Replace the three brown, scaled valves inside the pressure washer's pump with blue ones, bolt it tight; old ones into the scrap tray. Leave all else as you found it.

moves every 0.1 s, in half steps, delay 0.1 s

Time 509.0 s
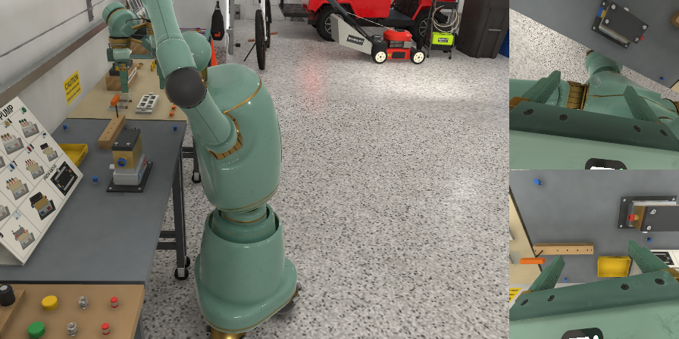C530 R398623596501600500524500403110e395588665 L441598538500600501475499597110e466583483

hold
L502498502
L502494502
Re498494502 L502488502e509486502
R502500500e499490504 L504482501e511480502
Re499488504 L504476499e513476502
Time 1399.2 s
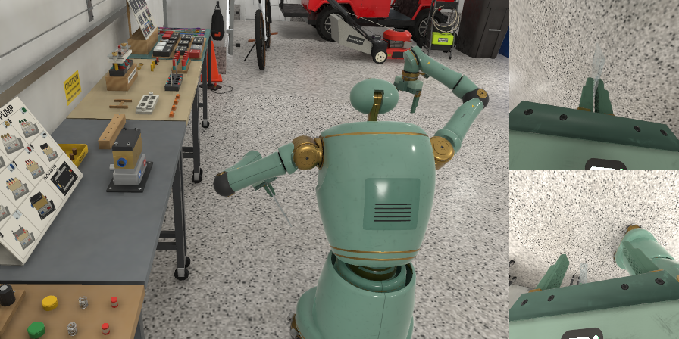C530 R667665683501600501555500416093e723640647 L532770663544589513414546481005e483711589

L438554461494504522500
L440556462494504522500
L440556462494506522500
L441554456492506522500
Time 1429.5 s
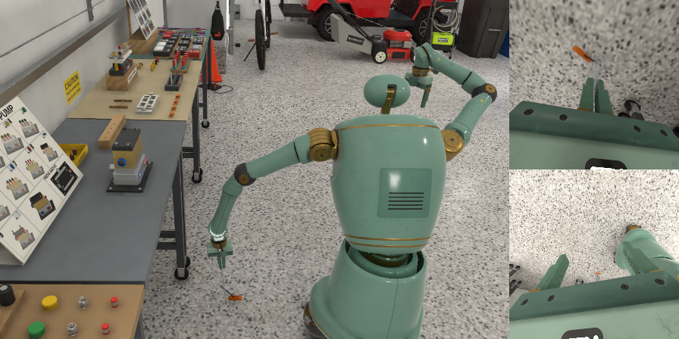C530 R683665700501600501554500416093e739640664 L479835615511599501401511493005e501714614

L512496500502500487500
L510498500502500489500
L508498499501500494500
L504498499499500496500
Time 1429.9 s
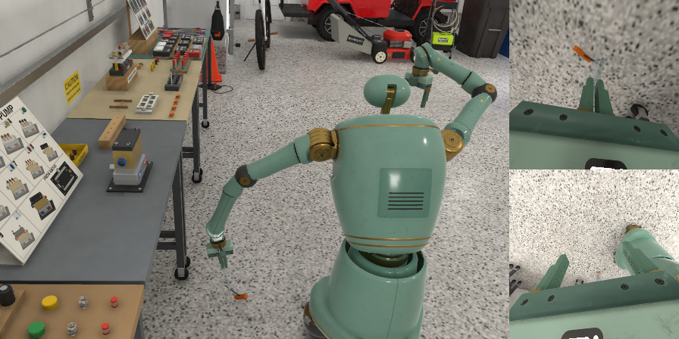C530 R683665700501600501554500416093e739640664 L482835615519598502402519494005e502716614

L500498500
hold
hold
hold
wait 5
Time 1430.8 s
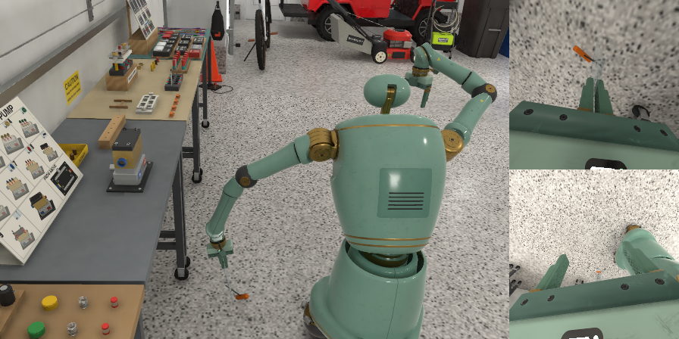C530 R683665700501600501554500416093e739640664 L482835615520598501402520493005e502716614

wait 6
L503492506502500498500
L507484515501500494500
L511472526500502490500
L517462535501502486500
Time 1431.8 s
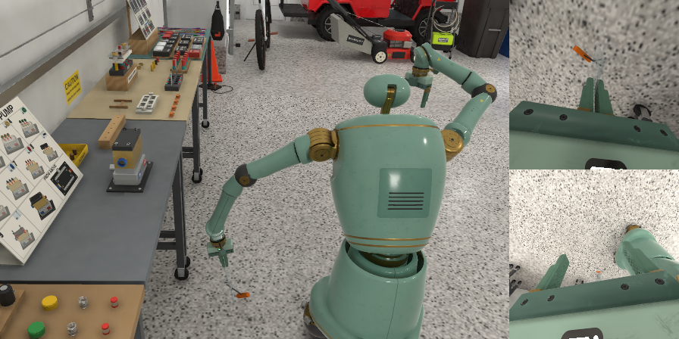C530 R683665700501600501554500416093e739640664 L483833617522598502403522494005e502715615

L518456539503500481500
L518454541503498481500
L518452541501500482500
L518452543501500482500
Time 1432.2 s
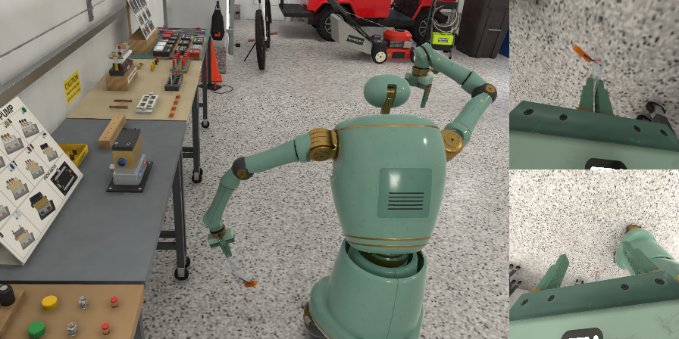C530 R683665700501600501554500416093e739640664 L487824625533594502406534494005e498708618

L522454543503500481500
L524456542503500481500
L524458542503500481500
L524458542503498481500
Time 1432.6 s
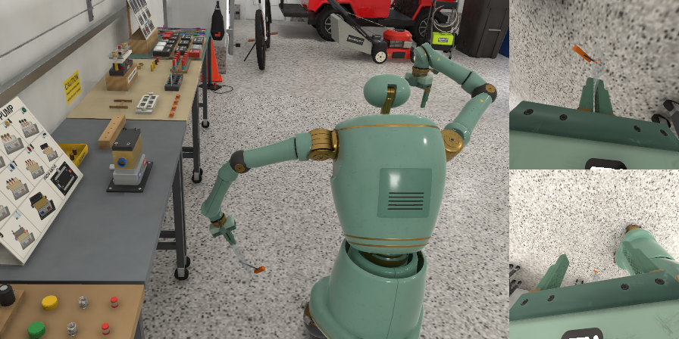C530 R683665700501600501554500416093e739640664 L491814635546589503411546495005e496702620

L525458544503496483500
L529460545503494483500
L533462545503492483500
L533464545503492485500
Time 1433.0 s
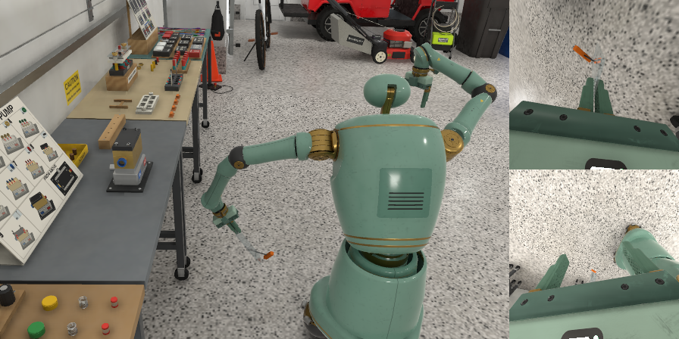C530 R683665700501600501554500416093e739640664 L497806644557582506418557493005e495699621

L535464544503494485500
L537462544503494485500
L537462544503492485500
L536460542503492483500e498486509
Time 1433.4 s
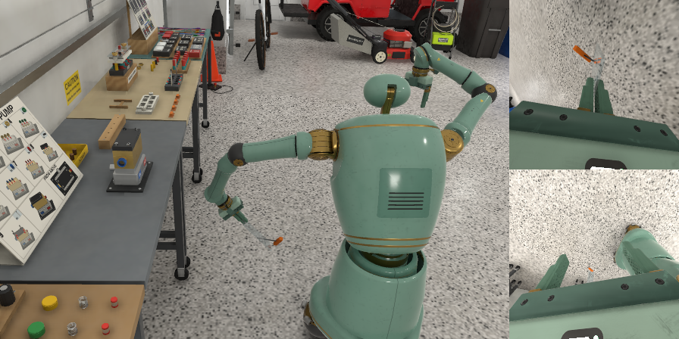C530 R683665700501600501554500416093e739640664 L504798654565576511425566490005e495695622

L534460542503494483500
L535460544503494483500
L534460542503492485500
L534462540503492485500
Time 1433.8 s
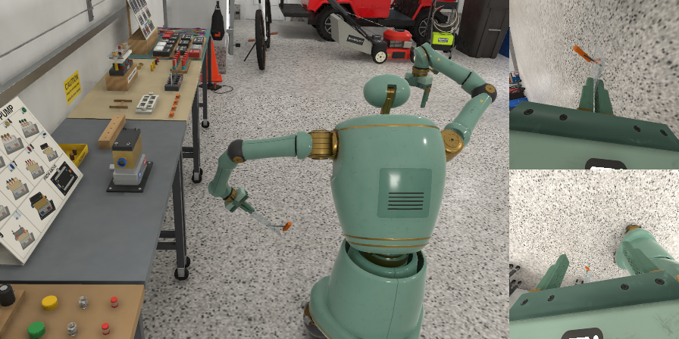C530 R683665700501600501554500416093e739640664 L512790664572567515434574488005e494693623

L536462540503492483500
L540462537503494483500
L541462535503494485500
L542462537503492485500
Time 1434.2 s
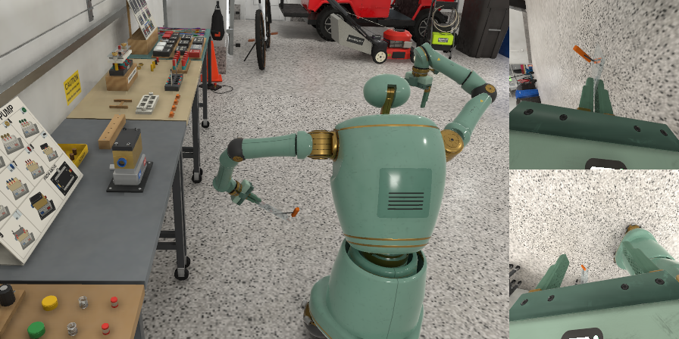C530 R683665700501600501554500416093e739640664 L520782673578558521443581486005e494691623

L542460537503492485500
L542458537505494483500
L543462535505494485500
L543464533506492487500
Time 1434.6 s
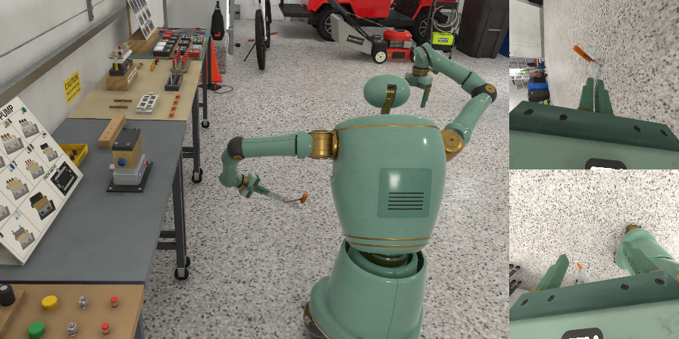C530 R683665700501600501554500416093e739640664 L529774681583549527453587485005e494690623

L544464530508492486500
L546466528508492486500
L548468526506492487500
L548466526508492486500
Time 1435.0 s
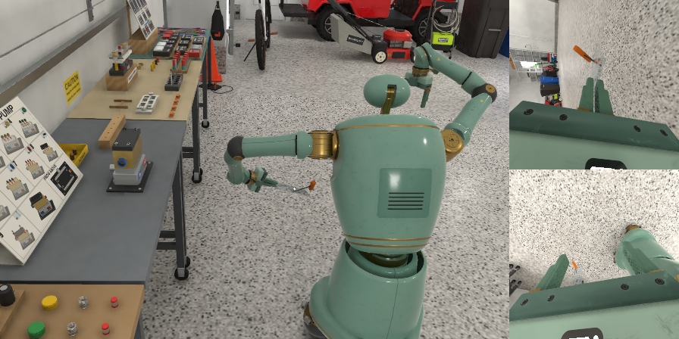C530 R683665700501600501554500416093e739640664 L539767688585540534462592487005e493690623

L549464523508492486500e501496506
L549462523508492486500
L549462523508494486500
L549464523506494487500
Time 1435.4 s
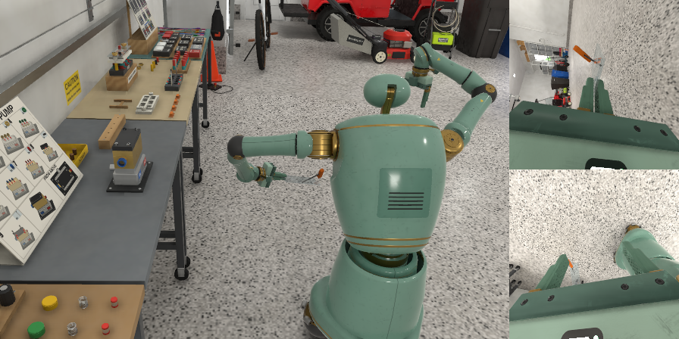C530 R683665700501600501554500416093e739640664 L550759694586530541472595489005e494689624

L551464521506492487500
L551462521508492486500
L551462521508492488500
L549464521508494488500
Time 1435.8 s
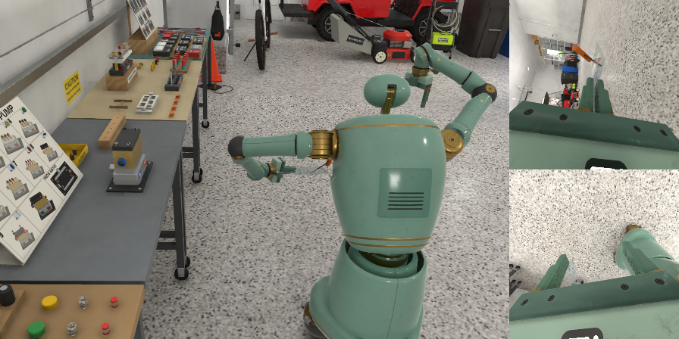C530 R683665700501600501554500416093e739640664 L561752699586520548482598492005e494691625

L548464519508494486500
L550466519508492486500
L549464521508492486500
L547462524508492486500e510516522
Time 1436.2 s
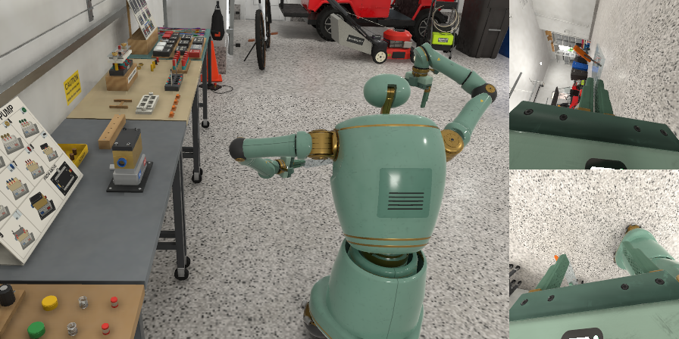C530 R683665700501600501554500416093e739640664 L572745704584510553490599496005e495694628

L549462523508492486500
L551462523508494486500
L546466520506494489500
L542470518506494489500
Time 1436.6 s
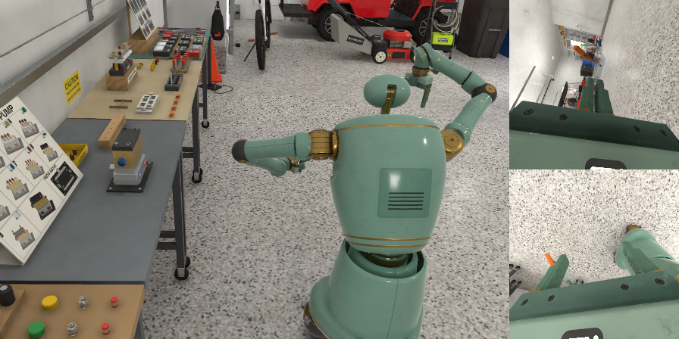C530 R683665700501600501554500416093e739640664 L583737709581499558500600501005e498698632

L533476512506494491500
L520484506505496493500
L508490500
hold
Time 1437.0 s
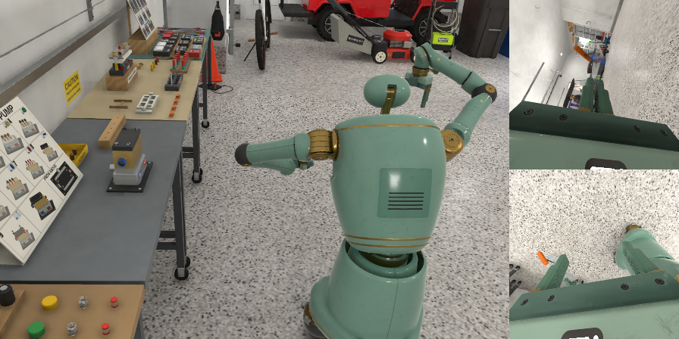C530 R683665700501600501554500416093e739640664 L590732712578492562506600505005e501703635

hold
hold
L500498500
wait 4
R500492498e500494498 L502492498e501500496
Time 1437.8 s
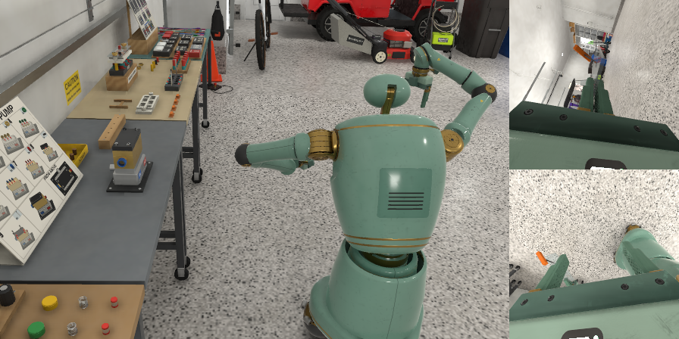C530 R683665700501600501554500416093e739640664 L590732713578492562506600505005e501703635

R501484496e499484494 L502484498e504498489
R501476494502500500500e498476490 L500472498e505494485
R499468496e496468489 L500466498502500500500e507486482
R500460498e493458487 L500460500e509478482
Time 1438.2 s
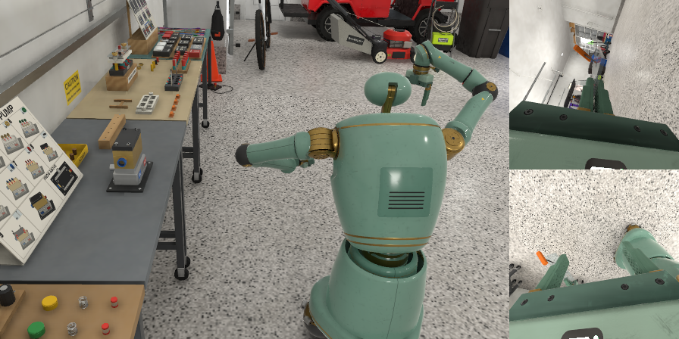C530 R684662699501600501554501416093e739637662 L590729712579492561506600505005e501702633

R501452496e493452483 L500452498e509472482
R501446496e492448481 L500446498e507470482
R500452498e491452483 L500450498e507470484
R500458498e493456485 L500454498e508470488
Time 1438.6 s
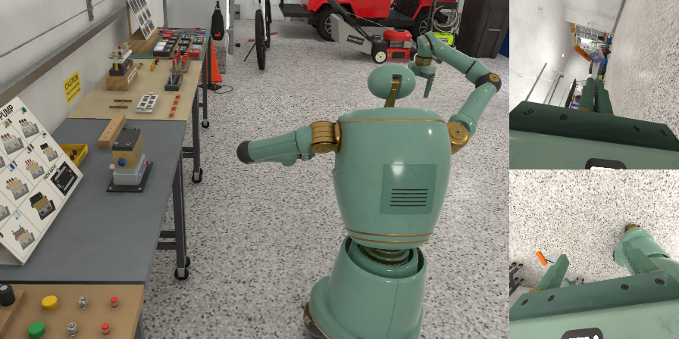C530 R684652699501600501554501416093e737626659 L590719712579492561506600505005e503696629

R500460498e495458487 L500458498e508470490
R499458496e493458485 L500458498502500500500e510468490
R500456498502500500500e493456485 L502456498e510466490
R502458498e493456485 L502458500e511466492
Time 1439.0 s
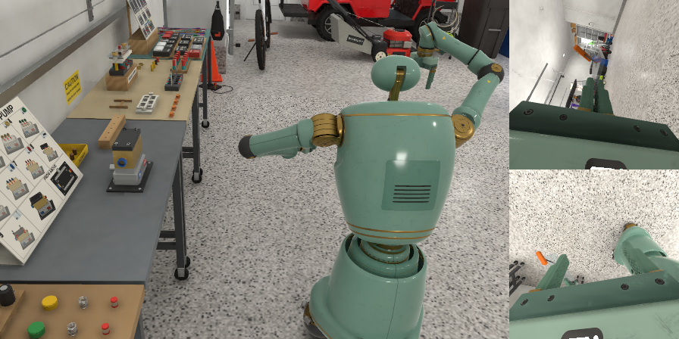C530 R683643698501600501554501416093e735616656 L590709712579492561506600506005e504689626

R502458498e493456487 L500458500e510466490
R500456498e491454485 L500454500e510464490
R500458498e492454487 L500456498e510464490
R500458498e492456487 L500458498e510464490
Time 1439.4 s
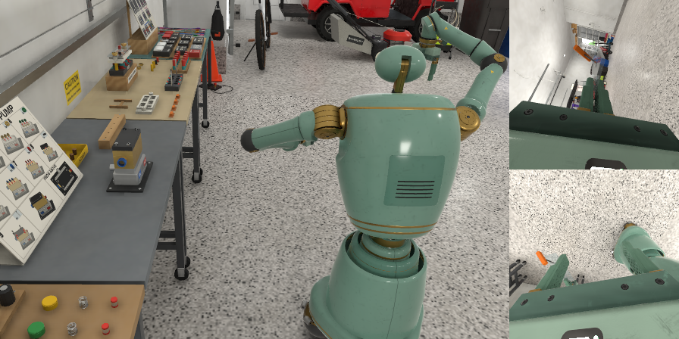C530 R684633698501600502554501416093e733606653 L590700712579492561506600506005e507681624

R500456500e491454485 L500454498e509462492
R500458500e492454487 L500456498e509464492
R500460498e492458487 L500460498e511466492
R500458498e492458487 L500458500e511464492
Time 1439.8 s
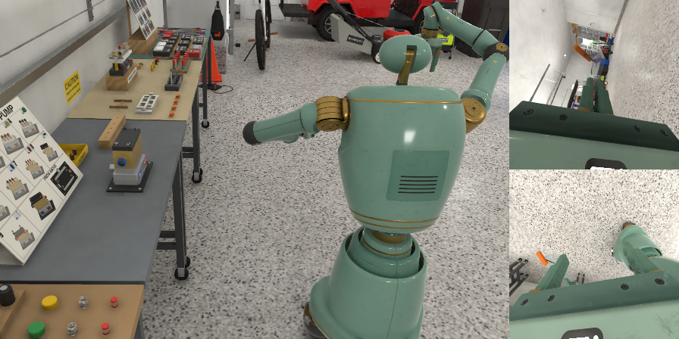C530 R683624698501600502554501416093e731596650 L590691712579492561506600506005e508672622

R500460500e492458487 L502458500e511464494
R500460500e492456489 L500458500e511464492
R500460500e492456489 L500458498e511464492
R502456498e490454488 L500454498e511462492
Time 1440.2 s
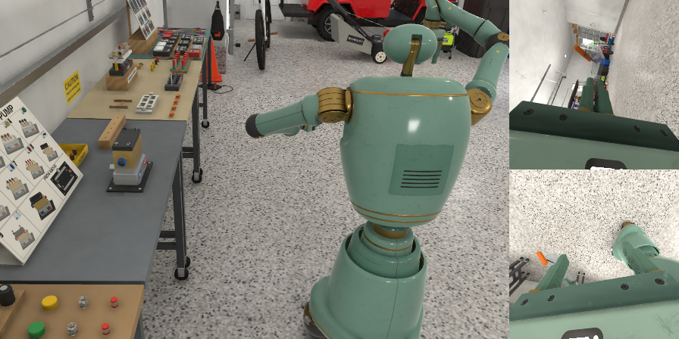C530 R683615699501600502554501416093e729586648 L590682712579492561506600506005e511664621

R502458498e490456490 L500458500e511464492
R500458500e488456490 L500460500e511464494
R500460502e488458490 L500462498e511466492
R500460500500500500500e488458492 L500460498e511468492
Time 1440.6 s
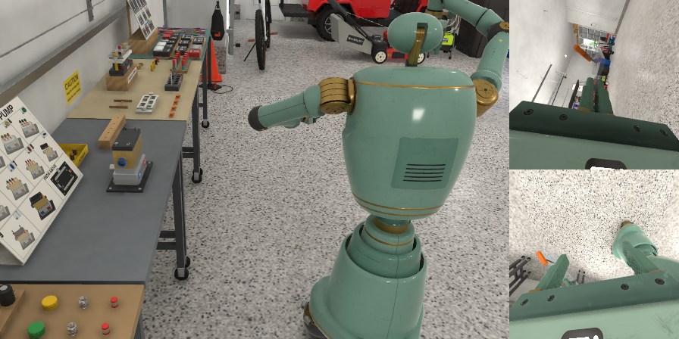C530 R684606699501600502554501416093e726576645 L590673712579492561506600506005e513655619

R500462498e490460492 L500460500e511468492
R500464500e490460492 L500460500500500498500e513468493
R500466500e490460492 L500466500e515470491
R500472500500500500500e493464493 L500472500e517474493
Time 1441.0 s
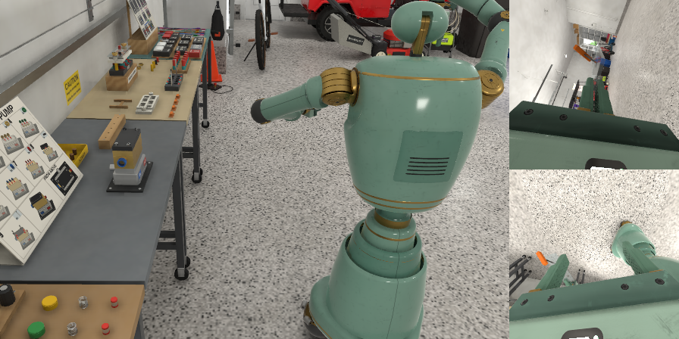C530 R683598699501600502554501416093e724567643 L590665712579492561506600505005e515648618

R500482500e495476497 L502480498e513484493
R500490502e496488499 Le507498493
R500498502 L500498500
R500498500500500500500
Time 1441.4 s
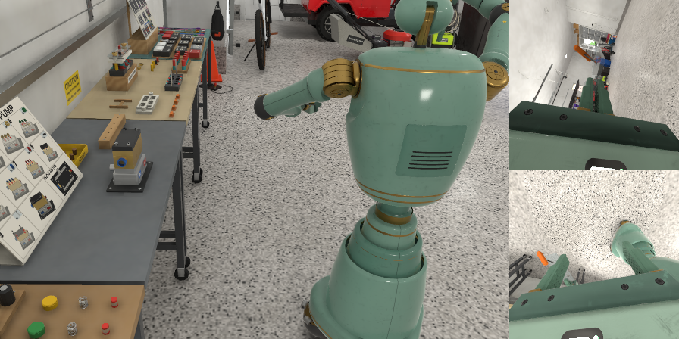C530 R683594699501600501554500416093e723562643 L590661712579492561506600505005e518644617

hold
hold
hold
hold
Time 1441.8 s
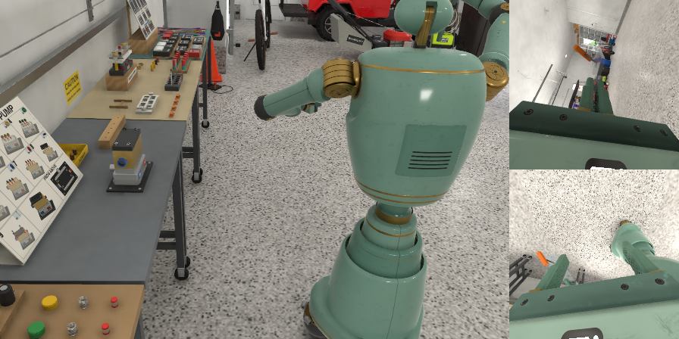C530 R683594700501600501554500416093e722562643 L590661712579492561506600505005e518644617

hold
hold
R499496496500496502508 L503492495
R497496494503490506500 L505486493500502500500
R497498493508484509500 L506478487500504500500
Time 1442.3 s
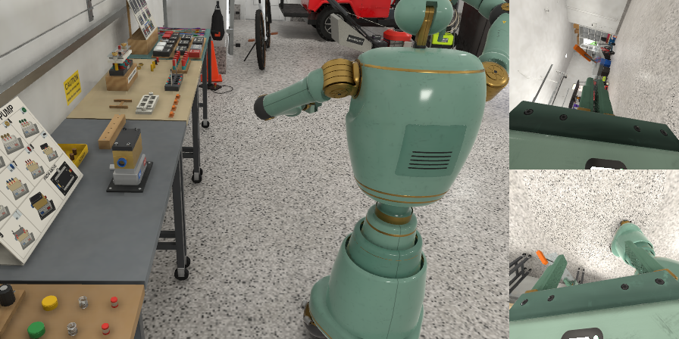C530 R683594699500600501556501417101e723562642 L591660712579492561506600505005e518644616

R497498493510478510500 L508468480502506498500
R494496491510474512500 L510464480502506498500
R490496490511472514500 L510466480502506498500
R490498490511470514500 L510466480502506498500
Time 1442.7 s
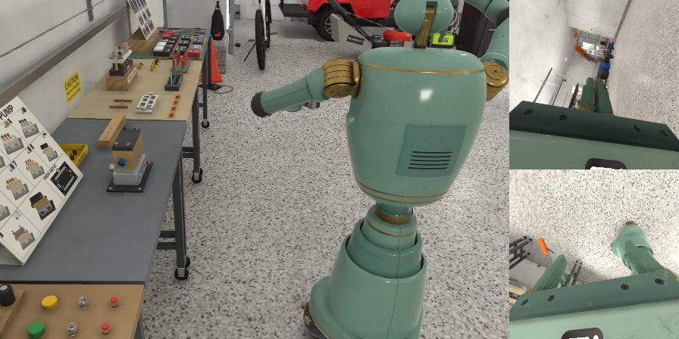C530 R682594698491599508569512429101e729564641 L592654708581492558507600505005e515641616

R492496489511472514500 L512466479502508498500
R492496489511472514500 L512466479500508498500
R492496489511472514500 L510466478500506500500
R492496489511472514500 L510466478502506500500
